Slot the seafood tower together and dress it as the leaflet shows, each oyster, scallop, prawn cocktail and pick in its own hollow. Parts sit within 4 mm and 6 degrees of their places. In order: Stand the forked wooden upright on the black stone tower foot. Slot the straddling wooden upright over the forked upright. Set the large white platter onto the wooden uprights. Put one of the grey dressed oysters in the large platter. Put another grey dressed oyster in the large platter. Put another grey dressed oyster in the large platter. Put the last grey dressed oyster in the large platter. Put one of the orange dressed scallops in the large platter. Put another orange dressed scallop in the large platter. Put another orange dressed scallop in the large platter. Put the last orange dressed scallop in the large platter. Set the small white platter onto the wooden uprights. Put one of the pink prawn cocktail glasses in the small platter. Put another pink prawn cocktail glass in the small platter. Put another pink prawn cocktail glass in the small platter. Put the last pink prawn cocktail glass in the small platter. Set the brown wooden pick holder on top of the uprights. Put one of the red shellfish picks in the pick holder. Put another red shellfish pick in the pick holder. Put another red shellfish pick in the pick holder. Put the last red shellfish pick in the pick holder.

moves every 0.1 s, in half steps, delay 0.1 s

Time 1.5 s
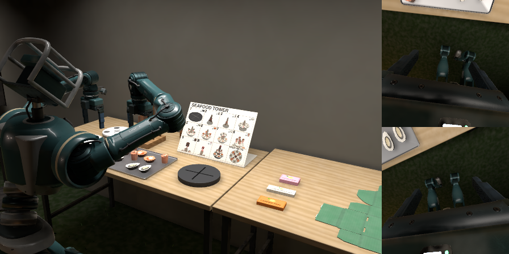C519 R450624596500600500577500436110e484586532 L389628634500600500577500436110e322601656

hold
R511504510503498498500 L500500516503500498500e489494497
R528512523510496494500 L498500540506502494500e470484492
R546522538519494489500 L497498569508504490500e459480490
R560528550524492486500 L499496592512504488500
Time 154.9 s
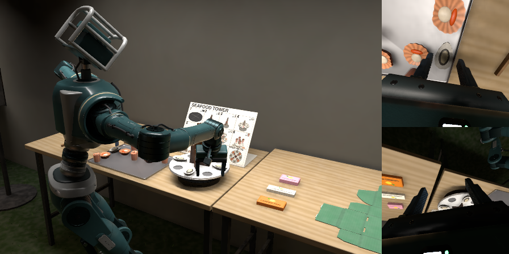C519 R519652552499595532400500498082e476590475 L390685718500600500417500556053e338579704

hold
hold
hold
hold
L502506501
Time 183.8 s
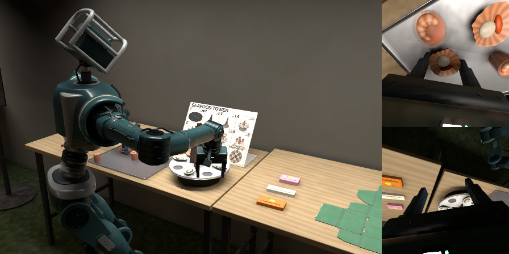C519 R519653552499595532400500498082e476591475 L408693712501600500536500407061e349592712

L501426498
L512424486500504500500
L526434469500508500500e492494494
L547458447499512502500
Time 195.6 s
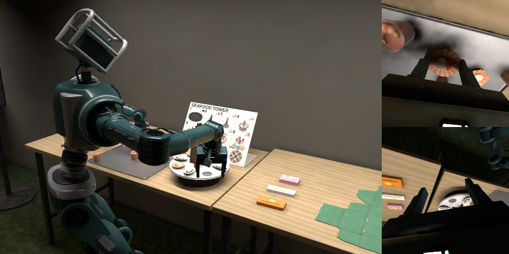C519 R519653552499595532400500498082e475591475 L432691705500600500584500446059e362611714

L511426484
L522436462
L532460440500502500500
L542482422500504500500e555538502
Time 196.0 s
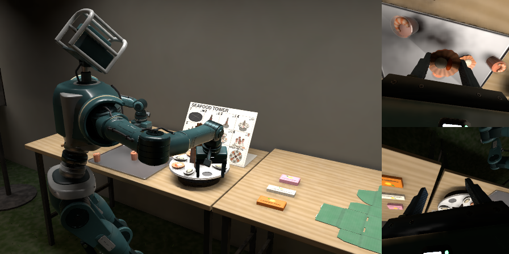C519 R519653552499595532400500498082e475591475 L435676701501600500584500446059e362607715

L547490411500504500500
L551492406500504500500
L550490403
L549488405500504500500
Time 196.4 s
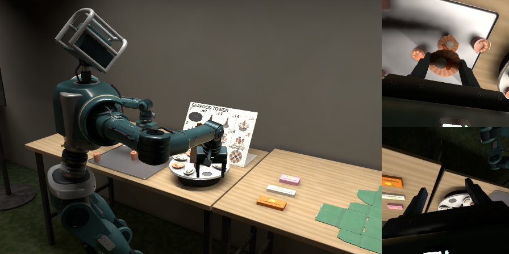C519 R519653552500595532400500498082e476591475 L444673683501600500583500444059e376618714

L550490408500504500500
L553494410499504502500e599536466
L557498415500504500500
L560500417500504500500e596514460
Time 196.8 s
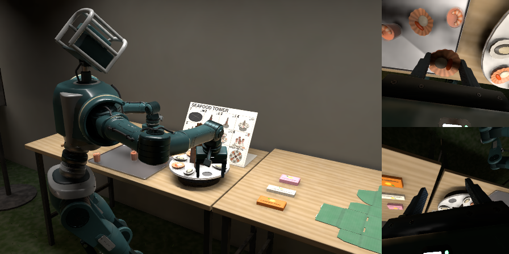C519 R519653552500595532400500498082e476591475 L455671662500600500581500442059e397628708

L565500421498504499500e597500458
L569498426498504499500
L569498426498504499500e585500445
L566496426500504500500e584482446
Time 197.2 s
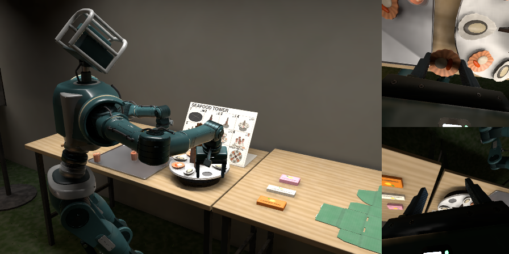C519 R519653552499595532400500498082e476591475 L469671645500600500579500439059e418630698

L567496425500504500500
L568496423499504497500e574484432
L567498428499506497500
L567496435498510499500
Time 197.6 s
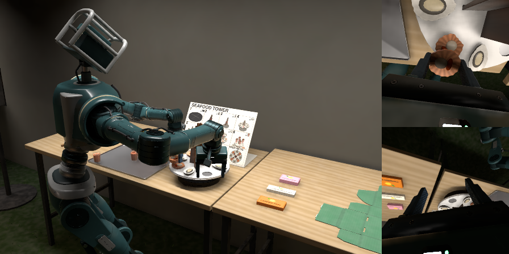C519 R519653552499595532400500498082e476591475 L484670628500600501578501437059e435627684

L563498451500520500500
L564498467498528499500
L565500477498532499500
L569502482498532499500
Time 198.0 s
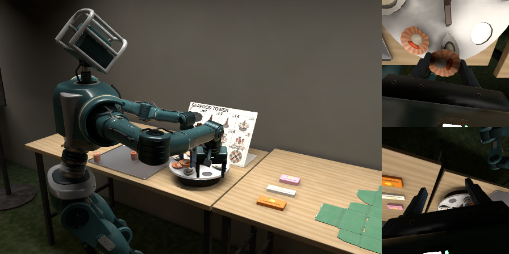C519 R519653552499595532400500498082e476591475 L498670617500600500568501427059e446623670

L569502482499534497500
L565502484499532497500
L556508490500530500500
L547514499500526500500
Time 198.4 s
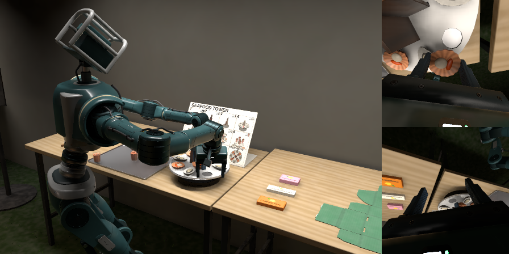C519 R519653552500595532400500498082e476591475 L512670613500600500549500413059e452617658

L531518512499520497500
L517520521499512497500
L508518523500508500500
L506514516
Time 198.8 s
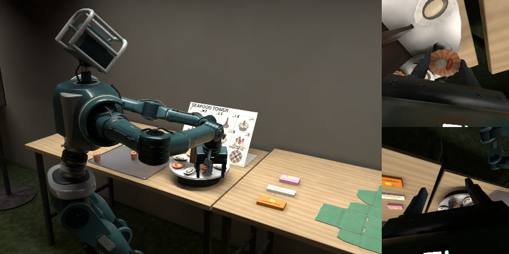C519 R519653552499595532400500498082e476591475 L519673614500600500535500406059e454616651

hold
hold
hold
L500502500
L500506500
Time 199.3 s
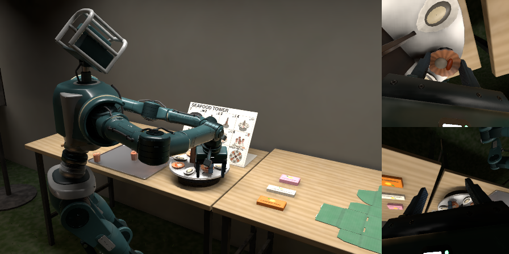C519 R519653552499595532400500498082e476591475 L520675616500600500534500406059e454616651

L500510500
L502512501500498500500
L502512501
L503512499
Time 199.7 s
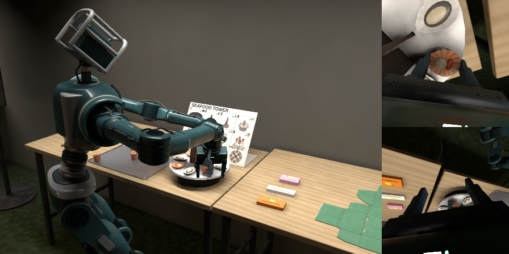C519 R519653552499595532400500498082e476591475 L520677616500600500534500406059e454617650

L503512499
L501510498
L500506500
L502504501
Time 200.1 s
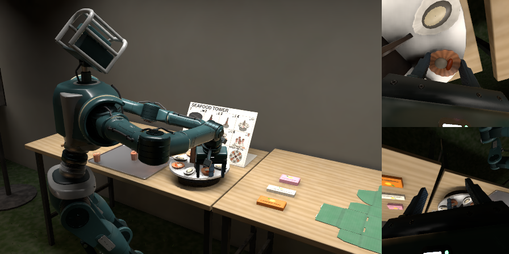C519 R519653552499595532400500498082e476591475 L521680616500600500534500406059e453617649

hold
hold
L502502501500498500514
hold
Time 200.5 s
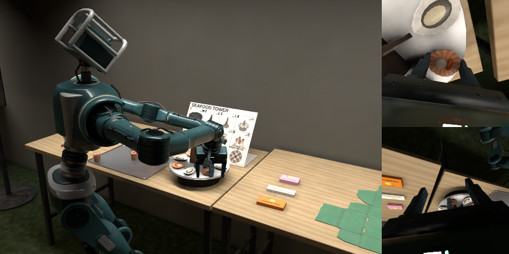C519 R519653552499595532400500498082e475591475 L521680616500600500534500406059e453618648

hold
hold
hold
hold
L498486499
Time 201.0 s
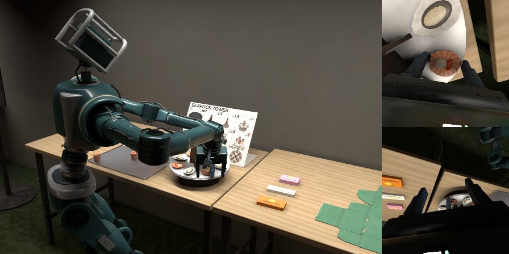C519 R519653552499595532400500498082e476591475 L521680616500600500535500406073e454617648

L497470498
L493450495
L485442494500502500500e502478533
L456450496500506500500
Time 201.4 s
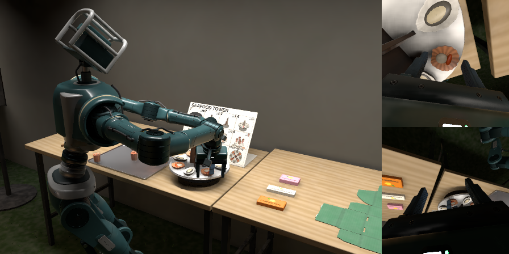C519 R519653552499595532400500498082e476591475 L520674616500600500535500406073e454616651

L424462501500510500500
L408468507500510500500
L406472513499510502500
L407480525499514502500
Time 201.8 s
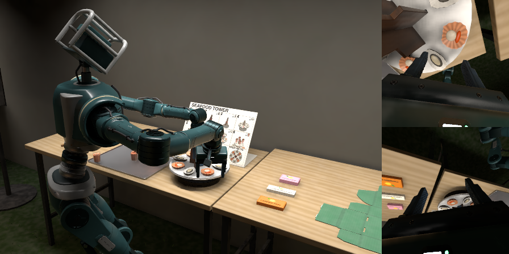C519 R519653552499595532400500498082e475591475 L506664616501600500530500404073e450616666

L410486542501516503500e456506577
L417490557501518503500
L426492565501518503500
L430496569499520502500
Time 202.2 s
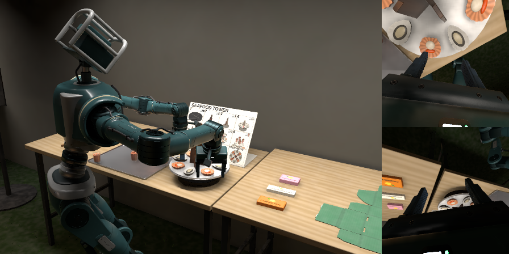C519 R519653552499595532400500498082e475591475 L487661624501600500518500402073e441618683

L432498570499520502500
L430502569501520503500
L433504568502520501500
L433502568500520500500
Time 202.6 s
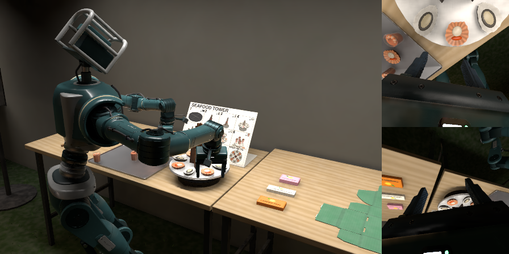C519 R519653552499595532400500498082e475591475 L472660640501600500504500400073e426618698

L430498569499518502500
L433498561501518503500e416478547
L445500552502516501500
L460502540502512501500
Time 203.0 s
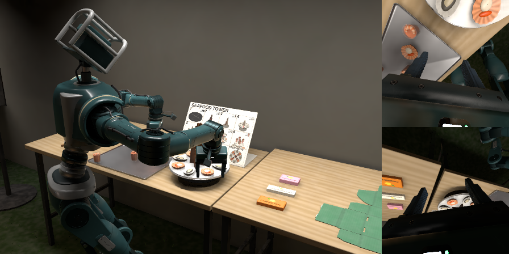C519 R519653552499595532400500498082e475591475 L457660654501600500489500401073e408616710

L472502529500508500500
L487502515500504500500
hold
L499500502
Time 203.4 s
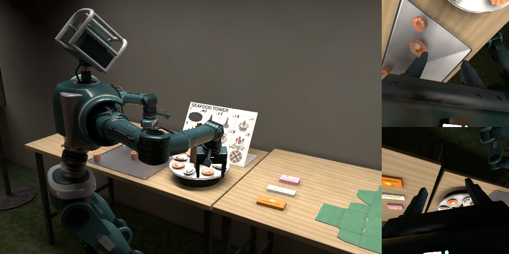C519 R519653552499595532400500498082e476591475 L451660661501600500483500401073e398613714

hold
L500500500 B500500501
B499500508
B497499522
